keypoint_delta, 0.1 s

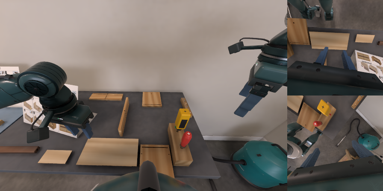R 297 204 227, 0 100 0, 67 0 74, 105. L -211 318 192, -1 100 0, -98 -1 20, 45. Base. Head 2 39. Camera 558, 0 63 78, 100 0 0

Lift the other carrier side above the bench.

R499500501500500499500500499 L499501501500499500500499500 B503503507
